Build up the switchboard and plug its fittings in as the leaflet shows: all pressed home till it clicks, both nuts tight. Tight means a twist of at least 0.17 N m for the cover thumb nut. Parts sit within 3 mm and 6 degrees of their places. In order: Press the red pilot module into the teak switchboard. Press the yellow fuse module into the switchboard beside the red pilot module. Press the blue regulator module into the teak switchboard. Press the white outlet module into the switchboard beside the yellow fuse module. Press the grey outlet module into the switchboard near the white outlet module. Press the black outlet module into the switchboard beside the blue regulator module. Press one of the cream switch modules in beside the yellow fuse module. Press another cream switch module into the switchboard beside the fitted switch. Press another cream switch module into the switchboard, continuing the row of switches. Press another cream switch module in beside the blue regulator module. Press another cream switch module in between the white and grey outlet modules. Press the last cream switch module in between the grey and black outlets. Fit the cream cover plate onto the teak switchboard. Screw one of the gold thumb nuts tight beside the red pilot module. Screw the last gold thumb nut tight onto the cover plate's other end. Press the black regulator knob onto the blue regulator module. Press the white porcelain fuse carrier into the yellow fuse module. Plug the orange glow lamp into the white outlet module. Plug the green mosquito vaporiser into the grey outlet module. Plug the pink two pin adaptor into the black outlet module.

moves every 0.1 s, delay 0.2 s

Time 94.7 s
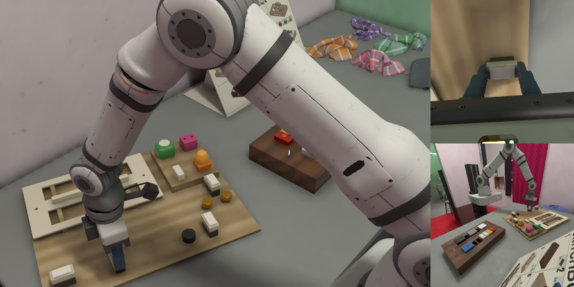C539 R448692396500600500544500410044e497559376

R513470513500497500500
R524469521500497500500
R533475531500496500500
R539483537500496499500
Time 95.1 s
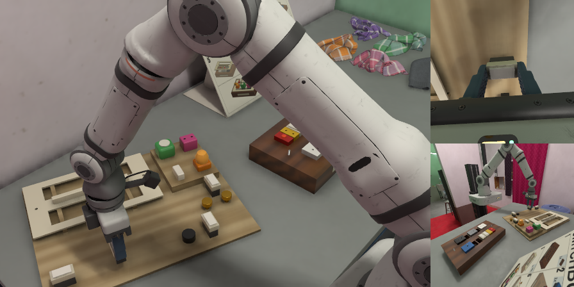C539 R451683399499600500546500411044e505550376

R542492540500495499500
R542496541500496500500
R543500541500496500500
R542501542501496500500
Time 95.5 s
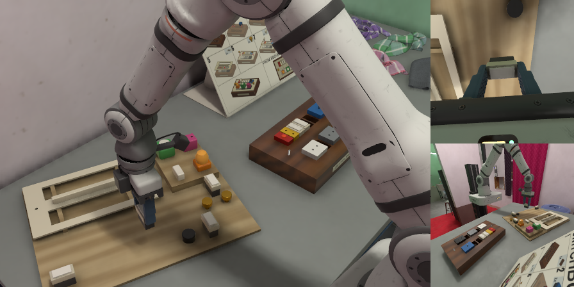C539 R467675414499600500551500414044e517544383

R543501542501495499500
R543500542500496499500
R542500542500496499500
R541500543500496500500
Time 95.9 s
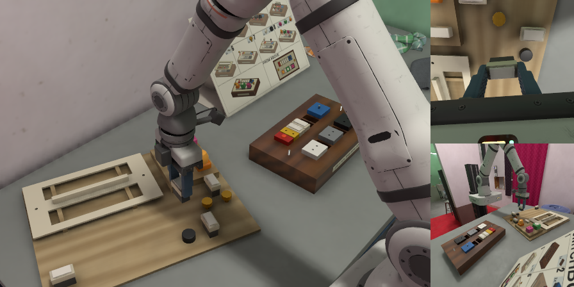C539 R482674429499600500556501417044e524543390

R542500542501495500500
R544500541501496500500
R545500540501496499500
R544499541500496499500
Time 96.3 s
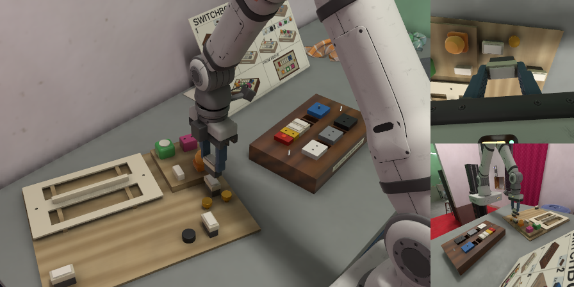C539 R499672446499600499561500420044e533543398

R543499542500495499500
R543500542500496500500
R543500542501496500500
R543501542501496500500
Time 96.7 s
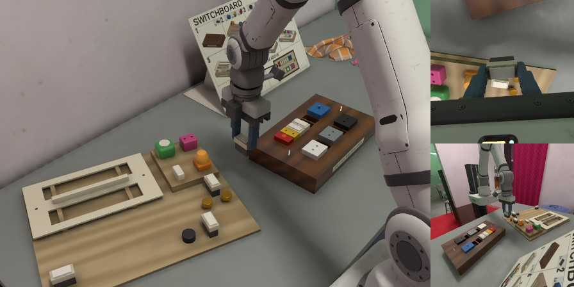C539 R516671463500600499565500424044e543545406

R542501541501496500500
R542501540500496500500
R543502541500496499500
R543503542500496499500
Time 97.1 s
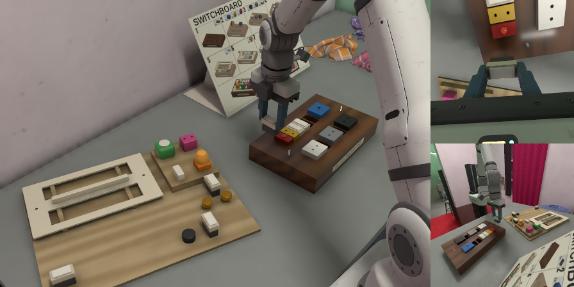C539 R534669480499600500570501428044e552549414

R541507541501496500500
R538512537501496500500
R527522527
R515529516
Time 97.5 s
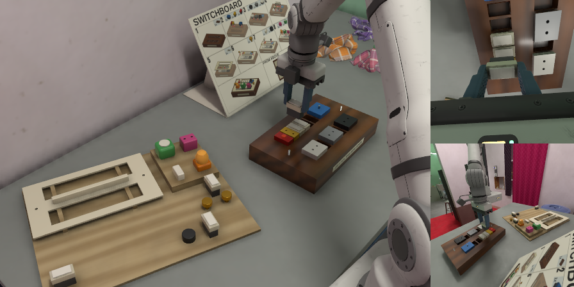C539 R551669497499600499574500432044e561556423

R505527506
R502520500
R501512498500499500500
R500507499
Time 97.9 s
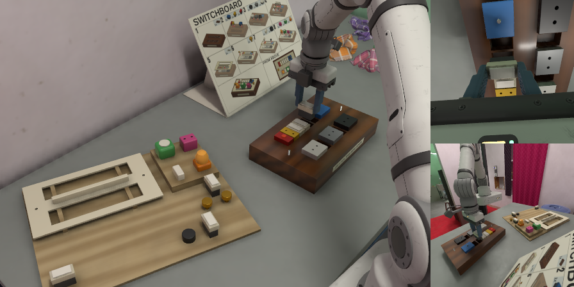C539 R558678505500600500575500434044e564566430

R499504500500500500500
hold
R500503500
R500505500
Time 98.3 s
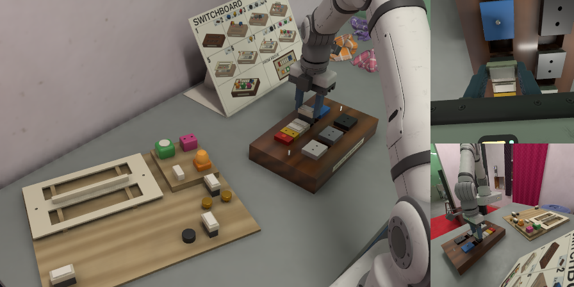C539 R558680504500600500576500435044e564566430

R500508500
R500512500
R500513500
R500511500
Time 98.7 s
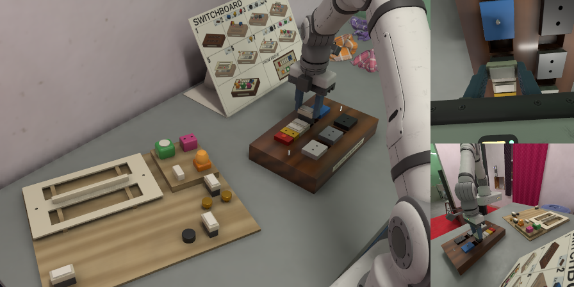C539 R558680504500600500575500434044e564566430

hold
hold
hold
R500510500
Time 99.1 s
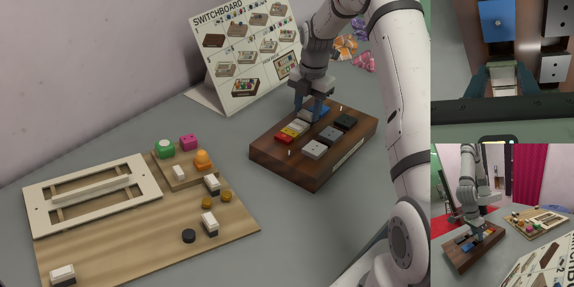C539 R558683504500600500575500434044e564568431

R500515499
R500519499
R500520499
R501518499
R501516499
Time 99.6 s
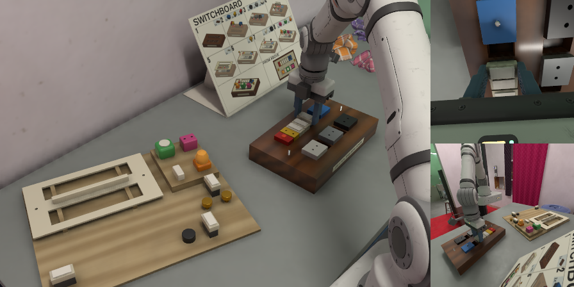C539 R558686504500600500575501434044e564570433

hold
hold
R501509499
R501506499
R501505499
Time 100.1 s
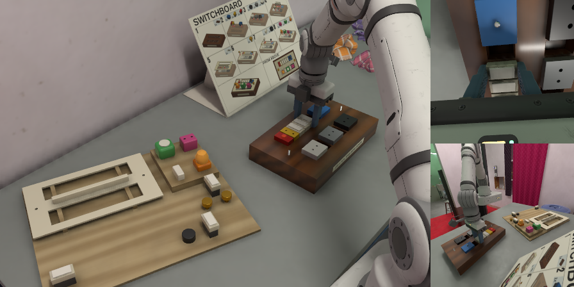C539 R558688504499600500575501434044e564571433

hold
hold
R500504499500500500514
R500504499500500500509
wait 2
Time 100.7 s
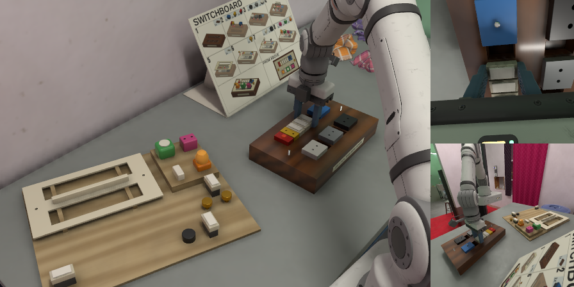C539 R558688504499600500575501434047e564570433

hold
R500502500
R500494500
R498485497500501500506
R490481485500502500500
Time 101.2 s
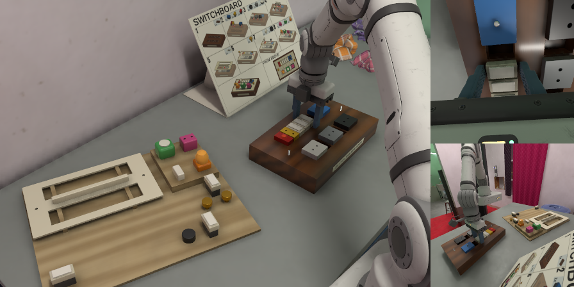C539 R558687504499600500575501434053e564570433

R479484472500504500500
R471492462500506500500
R467499459499506500500
R467504456499506500500
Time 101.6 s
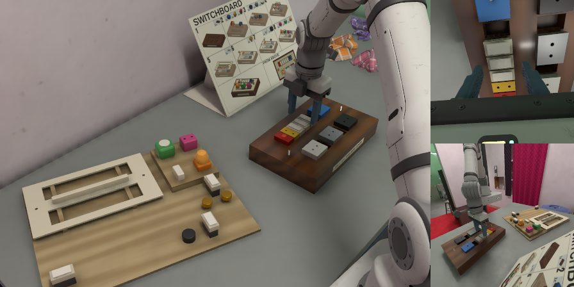C539 R551679495499600501572501430059e560559425

R467506455500506500500
R467506454500506500500
R466507455499506500500
R466507455499506500500
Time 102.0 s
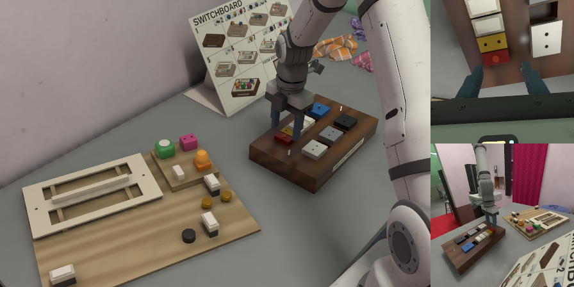C539 R538679477500600501566501425059e553551417

R465507454500506500500
R466505454500506500500
R467505455499506500500
R467506457499506501500
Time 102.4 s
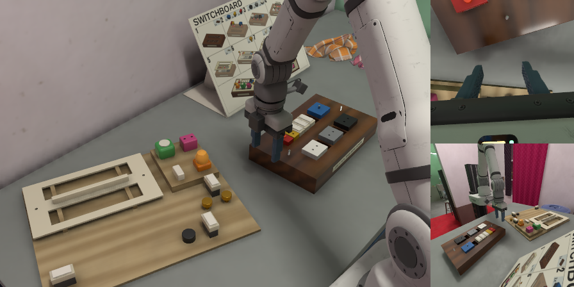C539 R526680460500600501560501420059e546548411

R467507456500506501500
R468508455500506500500
R469508455500506500500
R470510457499506500500
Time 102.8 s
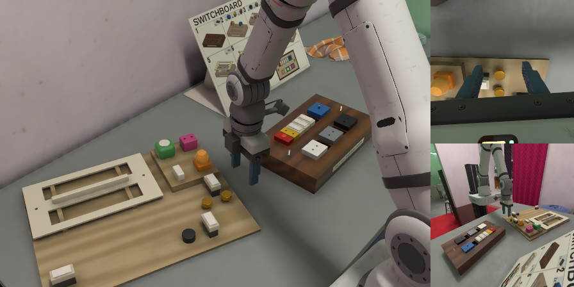C539 R512681443500600501553501415059e538544403

R471510459499506501500
R475511465499505501500
R480511472500503500500
R486512482500502500500
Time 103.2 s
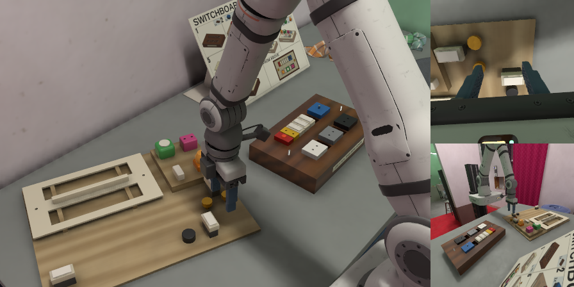C539 R500684425500600500545500411059e529543395

R491512489
R496510495
R499506498
hold
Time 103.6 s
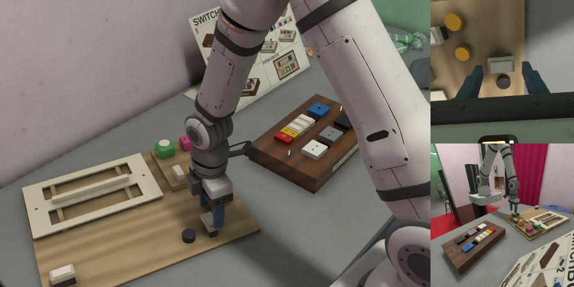C539 R495687418500600500543500410059e523544392

hold
R499510501
R497515502500499500500
R497518502
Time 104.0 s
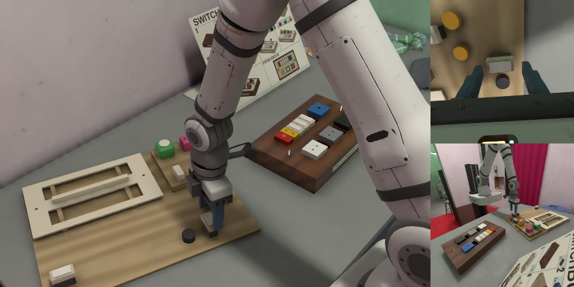C539 R495688418500600500543501410059e522545392

R499515501
R501510500
R501506500
hold
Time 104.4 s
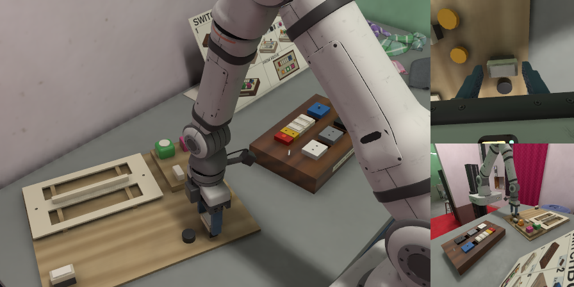C539 R494692419500600500544500410059e520548394

R500504500500500500473
hold
hold
hold
hold
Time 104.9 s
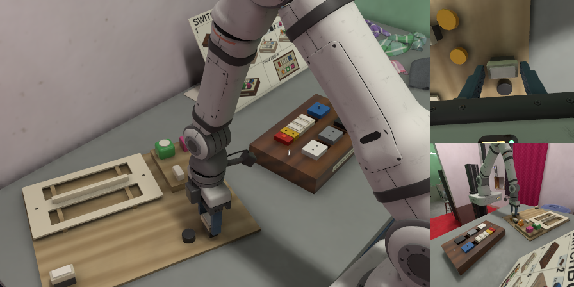C539 R494692419500600500544500410050e520549394

hold
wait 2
R500492500
R501480501
R507469509500498500500
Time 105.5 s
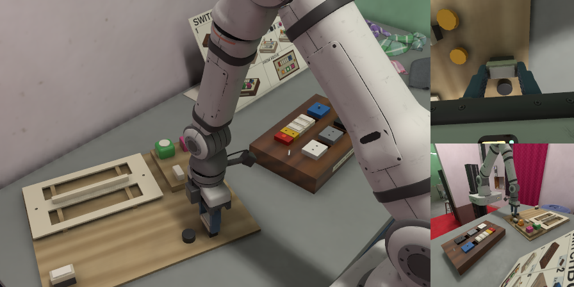C539 R494691419500600500544500410044e520548394

R515467518499496500500
R523473532499494500500
R530483540500494500500
R534492546500494500500
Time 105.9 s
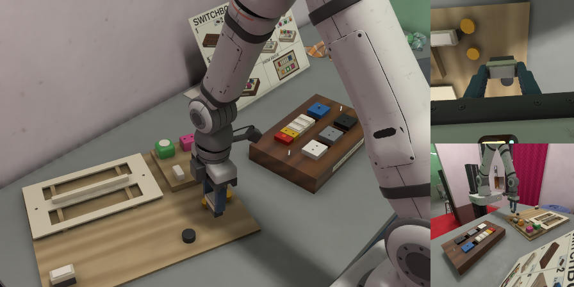C539 R500677426499600500548500412044e531540391

R535497547501495500500
R535499546501495500500
R535500546501494499500
R535500546500494499500
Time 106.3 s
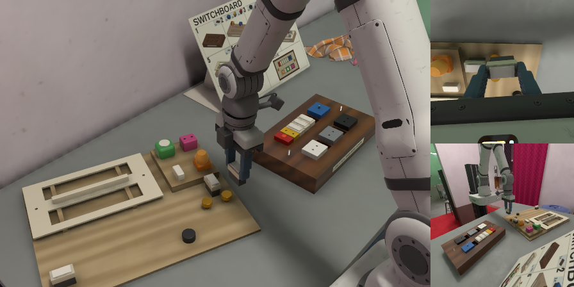C539 R512674442499600500554500416044e538539396

R535501546500494499500
R535500546500495500500
R535499546501495500500
R535500547501494500500
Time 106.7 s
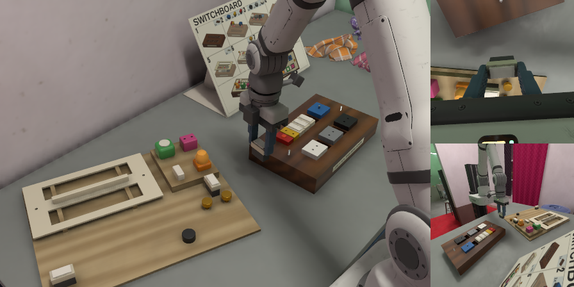C539 R527672463499600499562500421044e548544407

R535502546501494500500
R535503547500494500500
R536502547500495499500
R536502547501495499500
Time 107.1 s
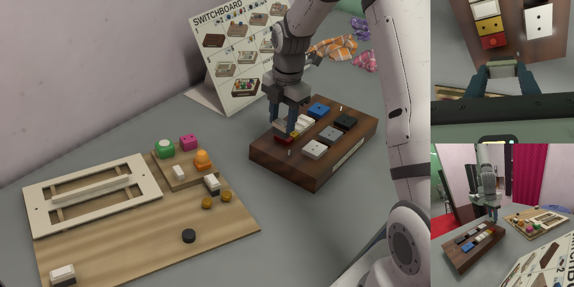C539 R542671482499600499568500427044e556550416

R535504545501494500500
R533506543501494500500
R531510540500495500500
R522517529
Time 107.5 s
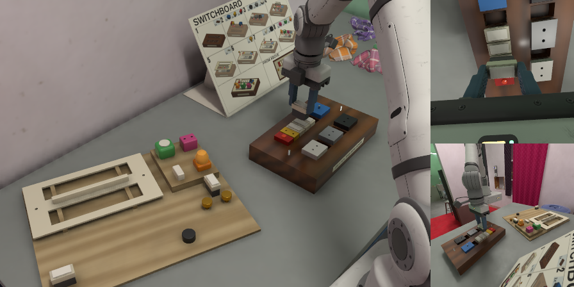C539 R554671498499600499573500432044e561556423

R513524517
R505524506
R501519502
R500512500
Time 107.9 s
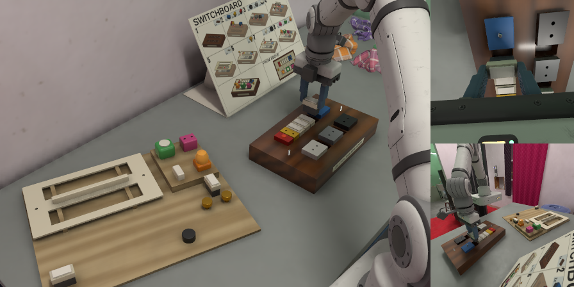C539 R562678509499600499575500434044e566568432

hold
hold
hold
R501507500500499500500
R502510500
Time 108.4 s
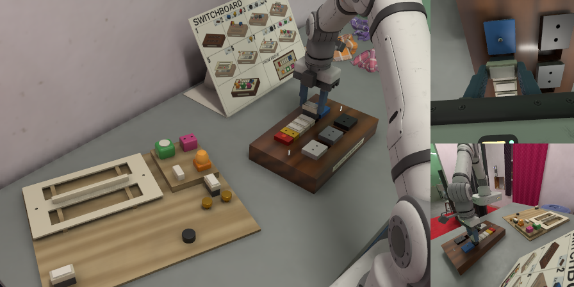C539 R562680509499600500575500434044e566570432

R502512500
R501512500
R500509500
hold
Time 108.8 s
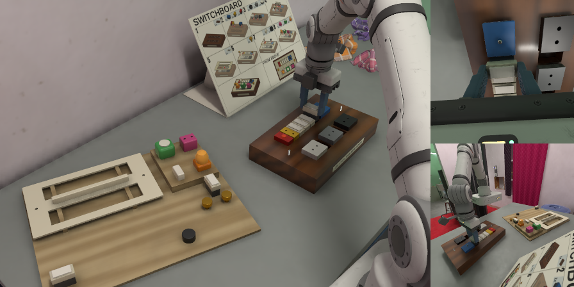C539 R563682509499600499576500435044e566571433

hold
R500509500
R501515500
R501519500
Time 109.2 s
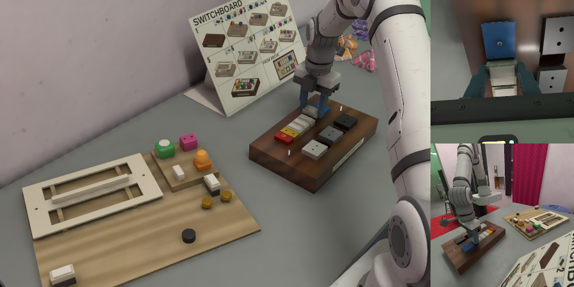C539 R563684509499600500576500435044e566572434

R501520500
R500517500
R500516500500500499500
hold
